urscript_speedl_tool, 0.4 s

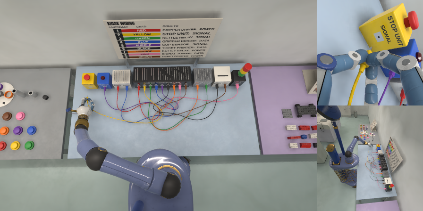R -473 1183 356, -13 46 88, 83 -43 35, 2, tips 0 -12 144, 2 0 140, -10 8 145. Base. Camera 1264, 0 97 26, 100 0 0

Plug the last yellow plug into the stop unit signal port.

speedl(in_tool([-0.003, 0.018, 0.128, -0.23, -0.11, 0.15]), a=5)
rq_move(255)
set_thumb([-0.003, 0.002, -0.001])
set_index([0.003, 0.000, 0.002])
set_middle([-0.002, -0.003, 0.000])
set_base([0.000, 0.000, 0.000])
